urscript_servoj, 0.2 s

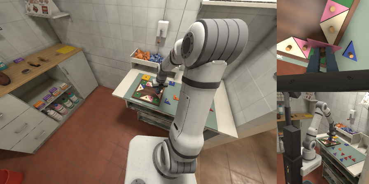R joints -5 20 120 -1 41 -2, 499 33 90, 0 -1 -100, 12 -99 1, 11. Torso joints 455. Base. Camera 1 156 662, 64 5 -76, 8 -100 0
servoj([-0.0800, 0.3435, 2.0866, -0.0120, 0.7136, -0.0343])
rq_move(230)
set_torso([0.455])
set_base([0.000, 0.000, 0.0000])

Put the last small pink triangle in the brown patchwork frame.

servoj([-0.2068, 0.4161, 1.9812, 0.0002, 0.7453, -0.2482])
rq_move(255)
set_base([0.000, 0.000, -0.0006])
